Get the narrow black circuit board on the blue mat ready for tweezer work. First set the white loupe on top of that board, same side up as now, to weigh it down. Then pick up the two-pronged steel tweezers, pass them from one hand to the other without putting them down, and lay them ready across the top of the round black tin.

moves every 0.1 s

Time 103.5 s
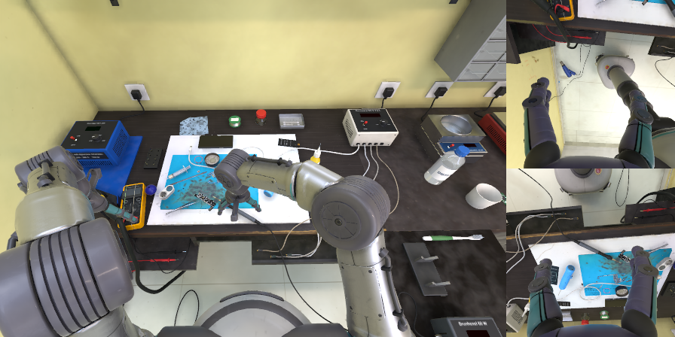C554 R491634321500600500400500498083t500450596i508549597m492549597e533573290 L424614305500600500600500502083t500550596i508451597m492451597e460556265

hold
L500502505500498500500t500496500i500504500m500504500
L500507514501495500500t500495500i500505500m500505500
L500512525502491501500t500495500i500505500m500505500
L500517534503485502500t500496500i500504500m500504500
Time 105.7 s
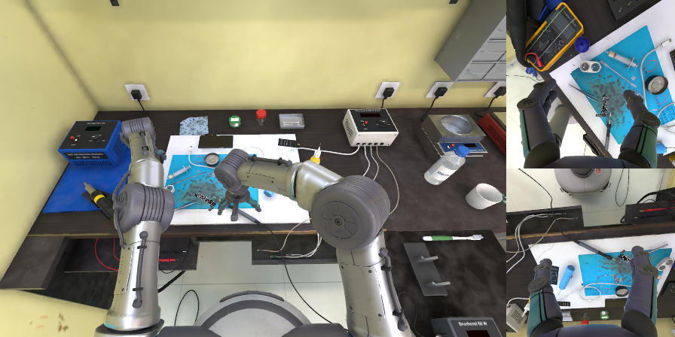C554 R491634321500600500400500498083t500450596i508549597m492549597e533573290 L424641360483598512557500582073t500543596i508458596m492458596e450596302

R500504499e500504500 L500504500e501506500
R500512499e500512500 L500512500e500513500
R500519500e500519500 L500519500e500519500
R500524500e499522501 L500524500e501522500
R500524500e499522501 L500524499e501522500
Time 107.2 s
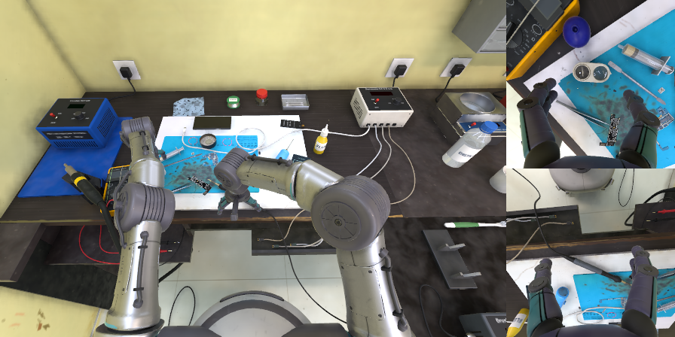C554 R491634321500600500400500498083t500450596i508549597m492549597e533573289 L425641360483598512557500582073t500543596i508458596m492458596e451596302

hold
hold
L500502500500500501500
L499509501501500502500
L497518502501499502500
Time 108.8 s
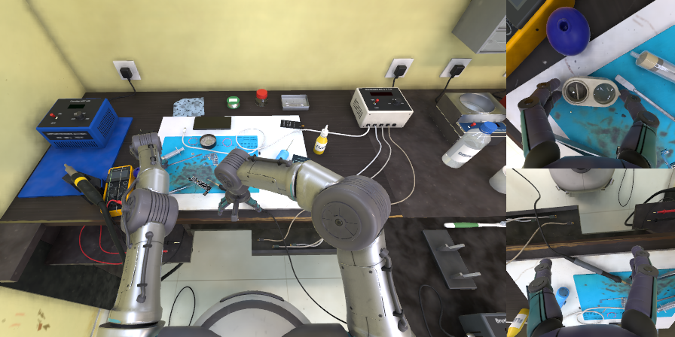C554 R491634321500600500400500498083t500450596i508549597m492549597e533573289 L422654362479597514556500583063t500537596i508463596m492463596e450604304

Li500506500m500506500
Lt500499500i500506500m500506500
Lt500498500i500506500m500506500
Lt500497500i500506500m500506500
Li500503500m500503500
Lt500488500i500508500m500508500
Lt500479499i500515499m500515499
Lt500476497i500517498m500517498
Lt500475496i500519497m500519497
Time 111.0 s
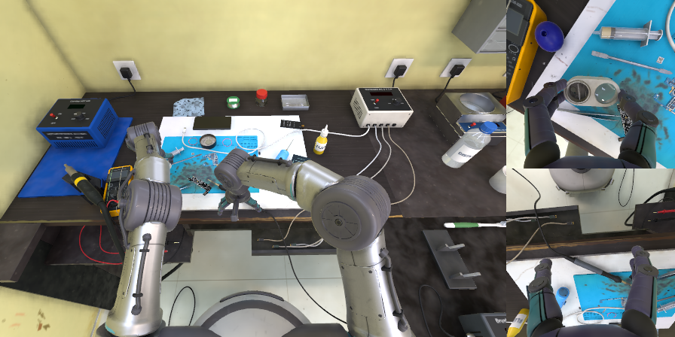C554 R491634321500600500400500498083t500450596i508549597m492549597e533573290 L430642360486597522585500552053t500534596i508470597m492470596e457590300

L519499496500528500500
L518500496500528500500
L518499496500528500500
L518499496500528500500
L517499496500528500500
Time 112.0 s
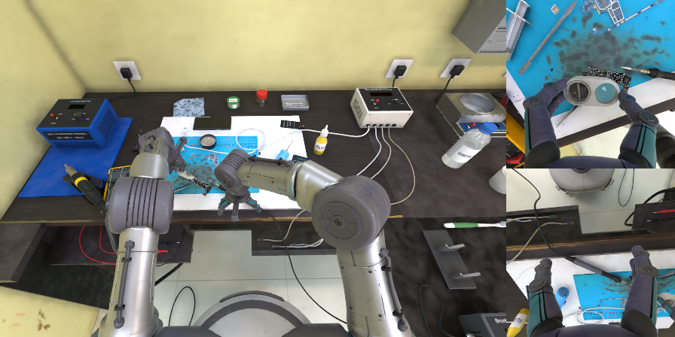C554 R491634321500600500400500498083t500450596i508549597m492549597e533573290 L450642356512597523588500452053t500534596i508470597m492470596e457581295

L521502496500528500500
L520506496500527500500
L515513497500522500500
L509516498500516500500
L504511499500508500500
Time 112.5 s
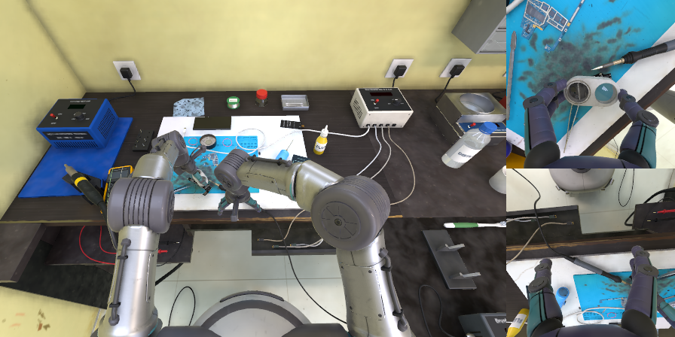C554 R491634321500600500400500498083t500450596i508549597m492549597e533573290 L459647354521597516560500420053t500534596i508470597m492470596e457583297

L501504500
L500500500500500500500
hold
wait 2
L500506499500501500500
L500512499
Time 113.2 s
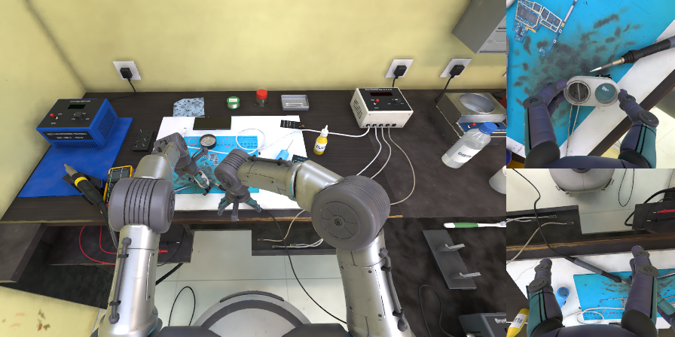C554 R491634321500600500400500498083t500450596i508549597m492549597e533573290 L459649354521597515557500418053t500534596i508470597m492470596e456584297

L500512499500501500500
L500509500
L500507500
L501506500
hold
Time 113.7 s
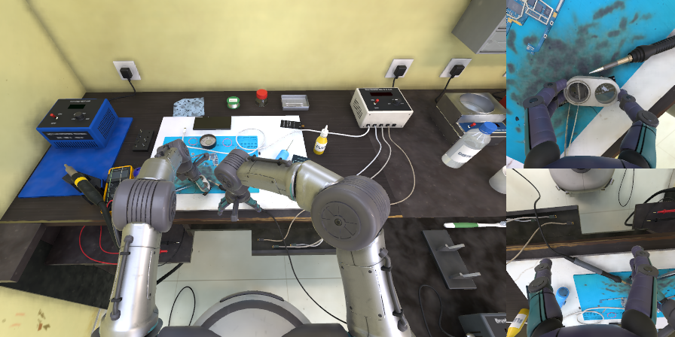C554 R491634321500600500400500498083t500450596i508549597m492549597e533573290 L459654354521597515557500418053t500534596i508470597m492470596e456587299

L500501500
hold
hold
Lt500477497i500516498m500516498
Lt500482500i500513500m500513500
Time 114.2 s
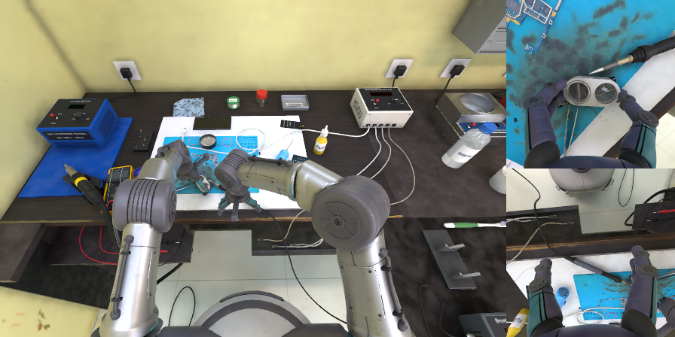C554 R491634321500600500400500498083t500450596i508549597m492549597e533573290 L459654354521597515557500418053t500534596i508470597m492470597e456587299

Lt500493503i500502503m500502503
Lt500508502i500490502m500490502
Lt500513500i500485500m500485500
Lt500513499i500484498m500484498
hold
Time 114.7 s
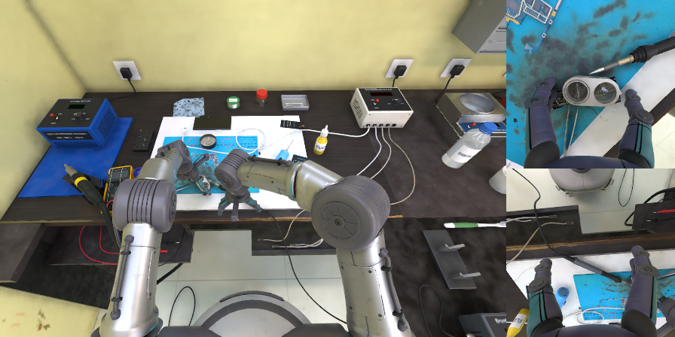C554 R491634321500600500400500498083t500450596i508549597m492549597e533573290 L459654354521597515557500418081t500547597i508454598m492454598e456587299

Lt500505499
Lt500503499
Lt500501499
L500497499
L500495499
L500492500
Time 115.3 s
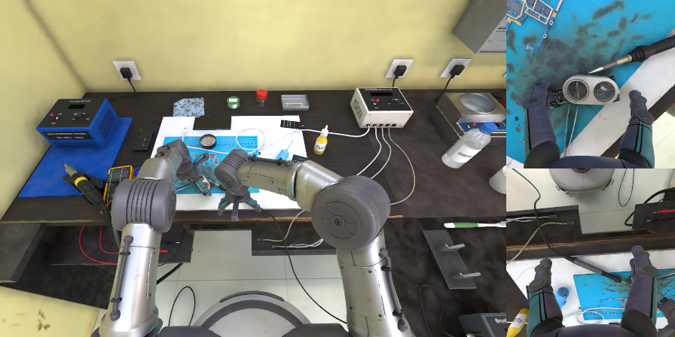C554 R491634321500600500400500498083t500450596i508549597m492549597e533573290 L459653354521597515557500418083t500550596i508451597m492451597e456586298

L500490500
L500489500
L500487500t500498500i500501500m500502500
L499485500499501501500t500494500i500505500m500505500
L498484499498501503500t500491499i500508499m500508499
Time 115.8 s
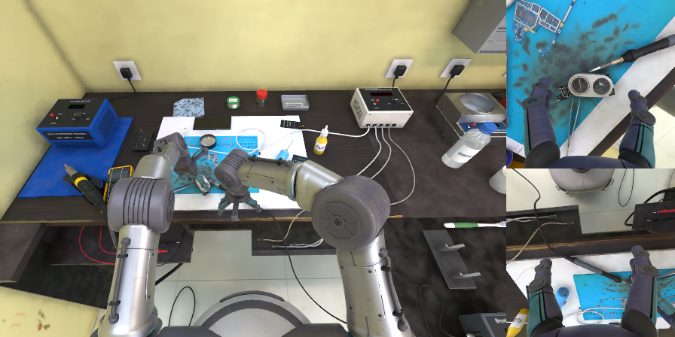C554 R491634321500600500400500498083t500450596i508549597m492549597e533573290 L459647354521597514556500417083t500547596i508453597m492454597e456583297

L494485498498502504500t500490495i500510495m500510495
L490486497497503505500t500490492i500510492m500511492
L486491497497503505500t500491491i500511490m500511490
L484496497497502505500t500491492i500510492m500510492
L483499496496503506500t500491495i500510495m500510495
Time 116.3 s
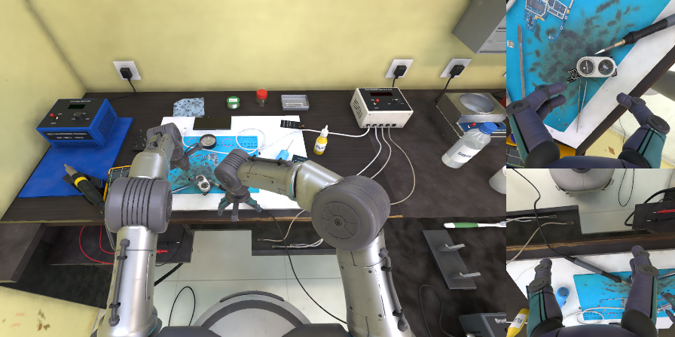C554 R491634321500600500400500498083t500450596i508549597m492549597e533573290 L453641353513599509553501415050t500532587i508471587m492471587e456582296

L482501496496503506500t500491497i500510497m500510497
L483503496497503505500t500492499i500509499m500509499
L485505496497502505500t500491500i500505500m500505500
L488506497498502504500t500495500i500505500m500505500
L491507498498502504500t500499500i500504500
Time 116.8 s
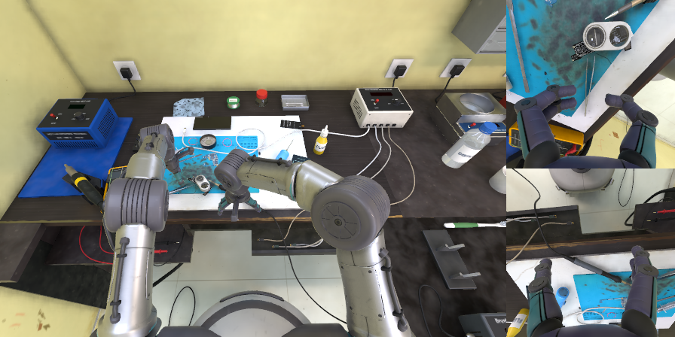C554 R491634321500600500400500498083t500450596i508549597m492549597e533573290 L445643351504600503548500412026t500519584i508481585m492482585e454584298

L494508498t500500499
L497508499499501502500t500498500
L499506500t500499500
L500505500499500501500t500497499i500503499m500504499
Lt500499500i500501500m500501500
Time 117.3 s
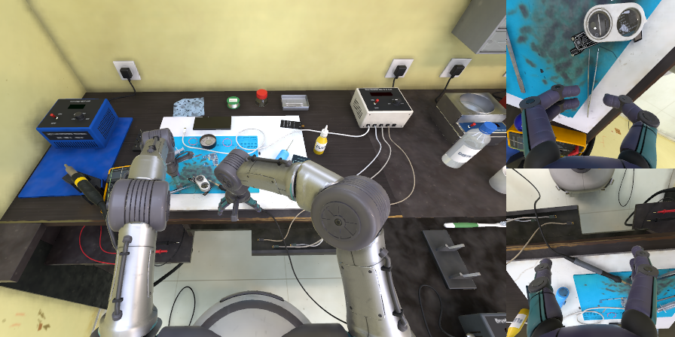C554 R491634321500600500400500498083t500450596i508549597m492549597e533573290 L443647350500600500547500412022t500518584i508485585m492485585e454586299

Lt500498499i500501499m500501499
Lt500499500i500499500m500499500
hold
Lt500500501
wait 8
L500509500
L501518501
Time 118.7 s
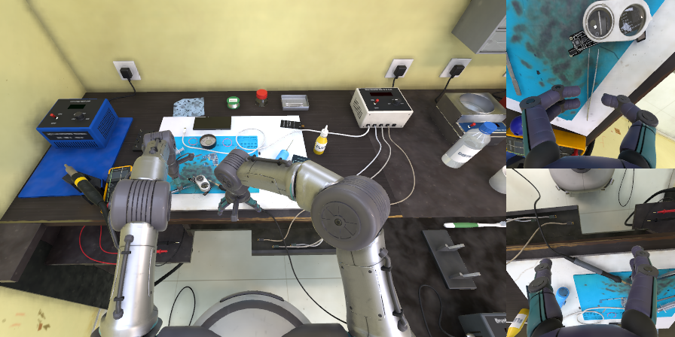C554 R491634321500600500400500498083t500450596i508549597m492549597e533573290 L443650350500600500547500412020t500516584i508485585m492485584e454587299

L501522501500501500500
L501521500
L500516500
L500510500
L500505500
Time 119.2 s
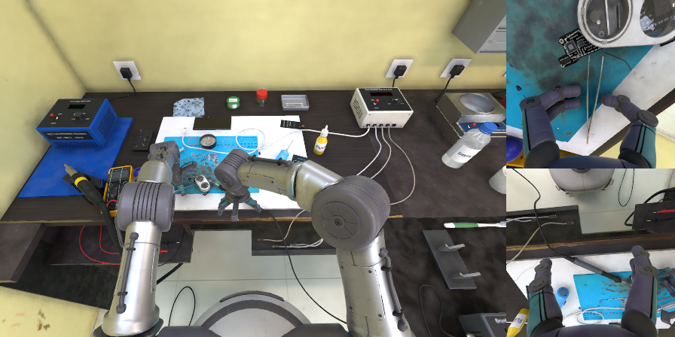C554 R491634321500600500400500498083t500450596i508549597m492549597e533573290 L443658351500600500546500411020t500516584i508485585m492485584e454592301

hold
hold
L500501500
L500502500t500499500
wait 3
Lt500496500i500503500m500503500
Lt500495500i500505500m500505500
hold
Li500504501m500504501
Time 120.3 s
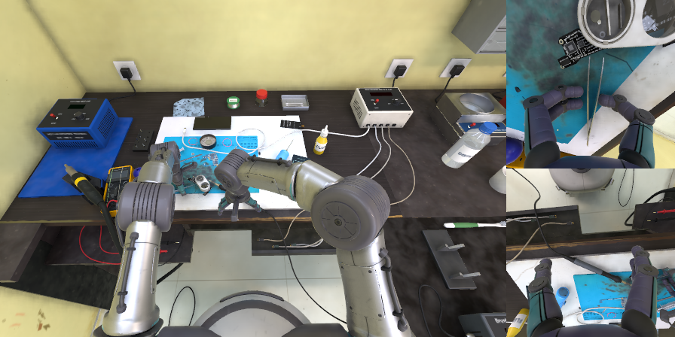C554 R491634321500600500400500498083t500450596i508549597m492549597e533573290 L443659351500600500546500411013t500513584i508488584m492488584e454593301

Lt500497501i500504501m500504501
Li500505501m500505501
Lt500497500i500505500m500505500
Lt500496500i500505500m500505500
Lt500501500i500505500m500505500
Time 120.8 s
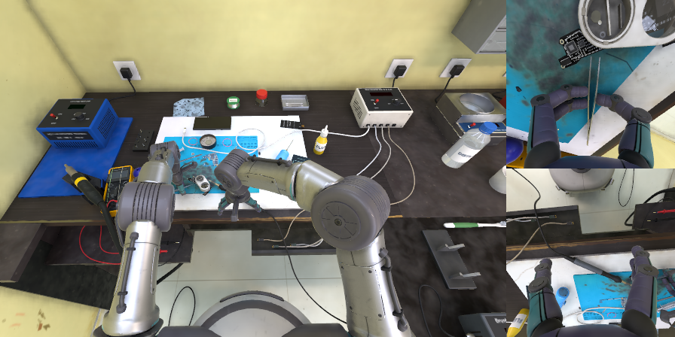C554 R491634321500600500400500498083t500450596i508549597m492549597e533573290 L443659351500600500546500411006t500510584i508493585m492493585e454593301

Li500505500m500505500
Lt500499499i500501499m500501499
Lt500494497i500502498m500503498
Lt500490494i500504496m500505496
Li500505497
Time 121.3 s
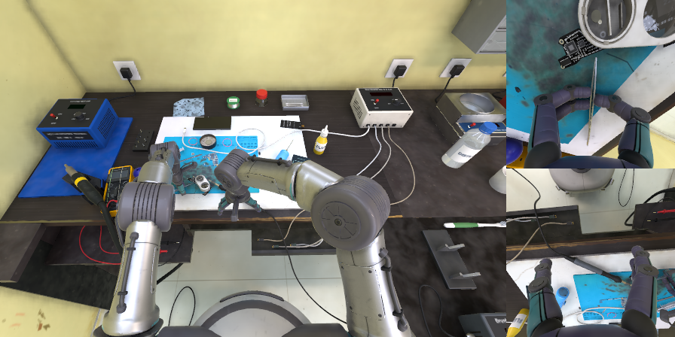C554 R491634321500600500400500498083t500450596i508549597m492549597e533573290 L443659351500600500546500411000t500507582i508495584m492496584e454593301

Lt500493496i500506497m500506497
R504500500500504500500t500503500i500497500m500497500 L500496498t500494497
R510500501500510500500t500507500i500493500m500493500 L498488498m500507497
R515499502500515500500t500510497i500490497m500490497 L504479495501502500500i500506497
R516499502500519500500t500511494i500490494m500490494 L516475489500506500500t500493496
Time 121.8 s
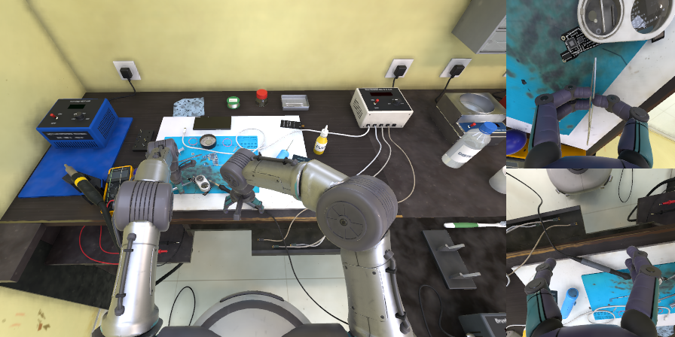C554 R495634321500600500401500511074t500457596i508542597m492542597e535571289 L444654350500600500546500411000t500507583i508496584m492496584e454589300

R516500502500522500500t500509492i500490491m500490491 L529479485500510500500
R516500502500522500500t500508491i500490490m500490490 L540489482500514500500
R515500502500522500500t500509493i500490493m500490493 L546497480500517500500
R515499502500522500500t500510495i500490496m500490496 L548500480500517500500e520486487
R515499502500522500500t500509497i500490498m500490498 L542507483500515500500e511492492
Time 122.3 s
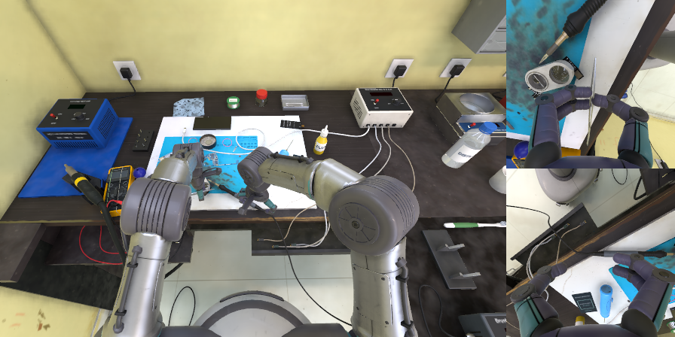C554 R503634323500600500413500549042t500472585i508526586m492526586e538568286 L464649340500600501521500402000t500507583i508496584m492496584e466578292

R516500502500521500500t500508499 L532519487500511500500e505502500
R516500502500520500500t500508500i500495500m500495500 L519525492500506500500e503509505
R515500502500517500500t500504500i500495500m500495500 L508522497
R511499501500512500500t500501500 L502514499500501500500t500496498i500503499m500504498
Rt500501500 L500506500t500501500i500501500m500501500
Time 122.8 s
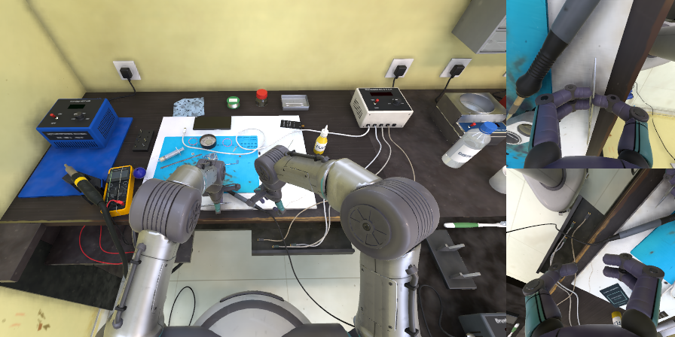C554 R510634324500600500434500575024t500481584i508516585m492516585e541566284 L474659337500600501510501401000t500507583i508496584m492496584e468581294

R502500500t500502500 Li500499500m500499500
Rt500500499i500499500m500499500
Rt500504498i500496498m500496498 Lt500500499i500499499m500499499
Rt500502500i500500501m500500501 Lt500501500i500499500m500498500
Ri500501500m500501500 Lt500505500i500495500m500494500
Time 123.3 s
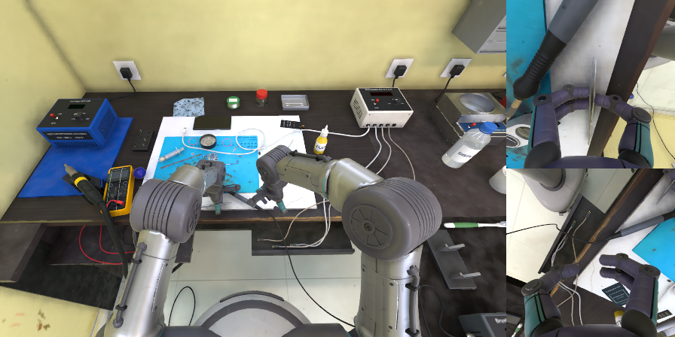C554 R511634324500600500434500575018t500484583i508513584m492513584e541566284 L474659337500600501510501401004t500509583i508494584m492494584e468581294

Ri500502501m500502501 Lt500509501i500490500m500489500
Lt500510500i500489499m500488499
Lt500506500i500493500m500494500
Li500498500
Lt500499501m500501501
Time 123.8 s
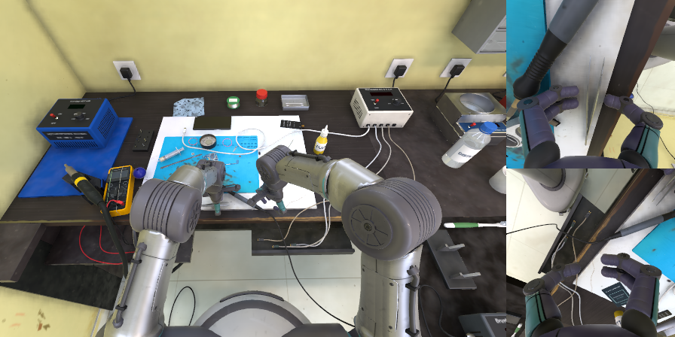C554 R511634324500600500434500575020t500484584i508515585m492515585e541566284 L474659337500600501510501401024t500519584i508484584m492484585e468581294

Lt500497500
Lt500497500
hold
Lt500497499i500501500m500502499
Lt500495497i500503499m500503498
L500494500t500493497i500504499m500505498
L500483500t500498500i500500501m500499501
L496470499
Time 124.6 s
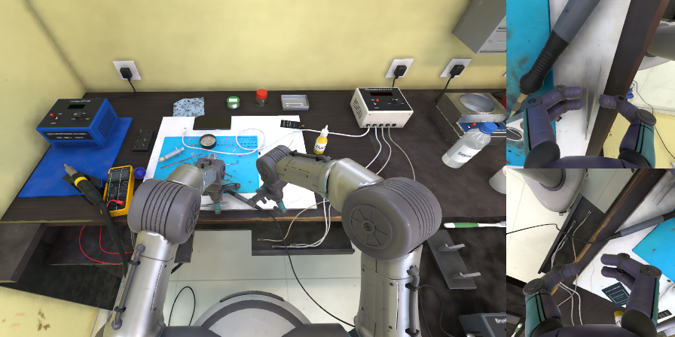C554 R511634324500600500434500575020t500484584i508515585m492515585e541566284 L474656337500600501510501401015t500513582i508487584m492488583e467579293

L489459498i500498501
R494500502500502500500 L478457496
R484502505500505501500 L465464493
R472504509500510502500 L455473490
R461506514500516503500 L450479489
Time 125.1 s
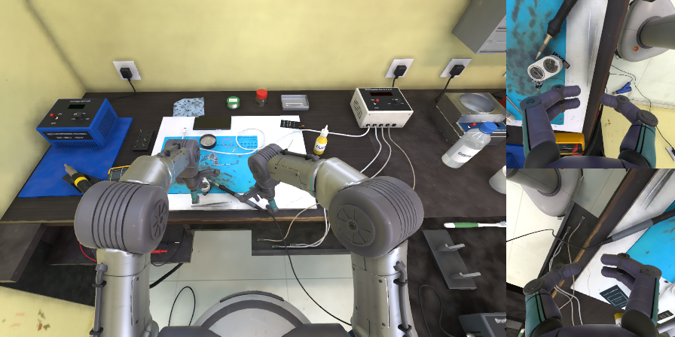C554 R505635326499600500440499580020t500484584i508515585m492515585e536568286 L460637334500600501510501401020t500516584i508485585m492485585e458568285

R454507516499521504500 L449481490
R451508517499524504500e468531514 L450482490
R452512517500524504500e473539516 L457485491
R456517516500522504500e475546515 L467489493
R467520512500518504500e480541510 L480493496
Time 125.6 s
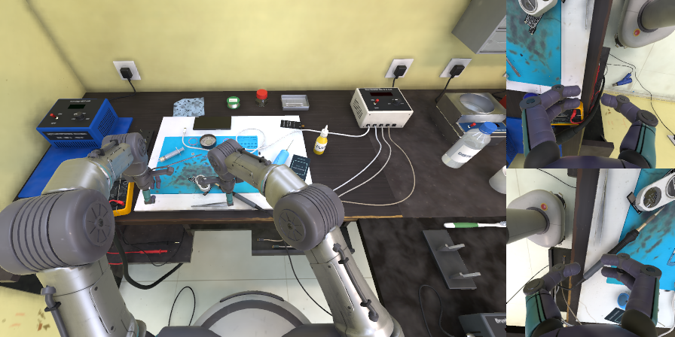C554 R480641335492600501477497597020t500484584i508515585m492515585e520587294 L436629329500600501510501400020t500516584i508485585m492485585e445563279

R482522506501512503500e490527506 L491496498
R494517502501507502500e498513505
R498508501 L501500500
hold
hold
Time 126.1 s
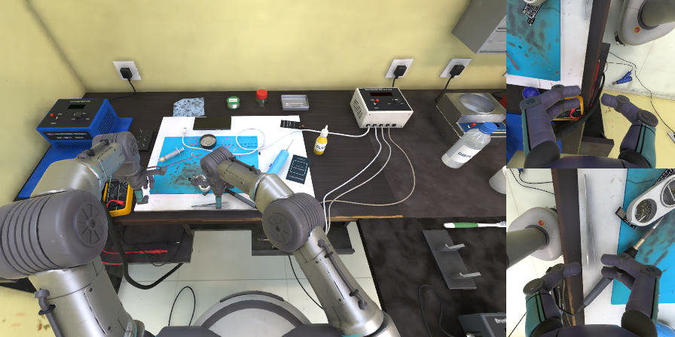C554 R475648336489599502490496599020t500484584i508515585m492515585e517595296 L434628329500600501510501401020t500516584i508485585m492485585e444563278

hold
R498508500
R496517500500501500500e499515504
R495522500e500520505
R496521500500501500500e499520504
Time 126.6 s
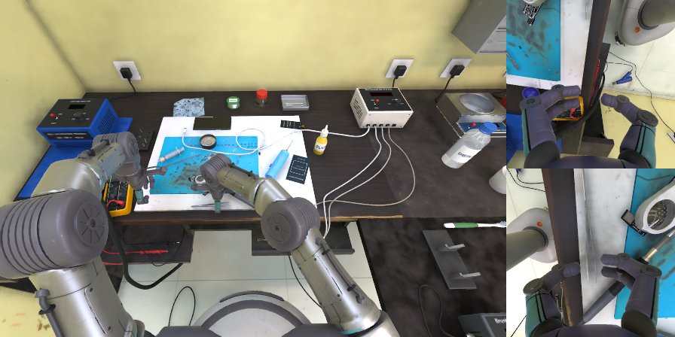C554 R473656336489599502491497600020t500484584i508515585m492515585e517600297 L434628329500600501510501401020t500516584i508485585m492485585e444563278

R497517500e499517502
R499511500
hold
hold
R500501500
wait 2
Rt500502501i500498500m500499501
Rt500505501i500495500m500496501
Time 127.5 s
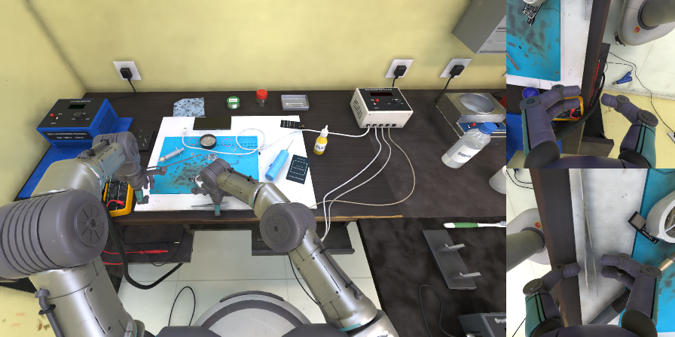C554 R473659337489599503491496600019t500485583i508515585m492515584e516605298 L434628329500600501510501401020t500516584i508485585m492485585e444563278

hold
Ri500495500m500495501
Rt500502501i500495500m500495501
Rt500502501i500495500
Rt500503500i500495500m500495500
